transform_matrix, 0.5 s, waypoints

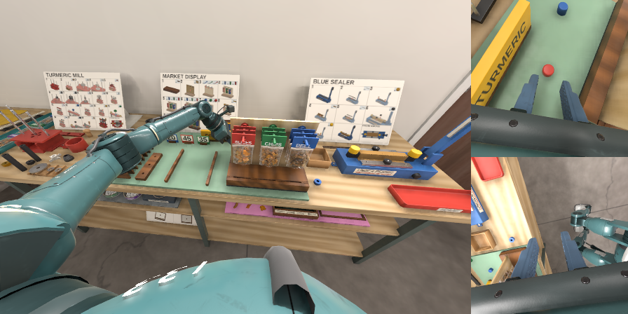R 366 -342 333, -1 0 -100, -99 -14 1, 35. L 653 154 67, 24 -57 -79, -92 -40 0, 34. Base. Head 14 42. Camera 111 20 487, 72 18 -67, 24 -97 0
right matrix: 0.141 -0.990 -0.008 0.366 -0.990 -0.141 0.001 -0.342 -0.002 0.008 -1.000 0.333; gripper: 0.035
left matrix: 0.312 -0.918 0.243 0.653 -0.723 -0.396 -0.566 0.154 0.616 0.001 -0.787 0.067; gripper: 0.034
base: 0.000 0.000 0.000
head: 0.245 0.731

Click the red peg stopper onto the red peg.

right matrix: 0.141 -0.990 -0.002 0.366 -0.990 -0.141 0.001 -0.342 -0.001 0.001 -1.000 0.332
left matrix: 0.313 -0.918 0.243 0.667 -0.723 -0.396 -0.566 0.128 0.616 0.002 -0.788 0.031
head: 0.247 0.732
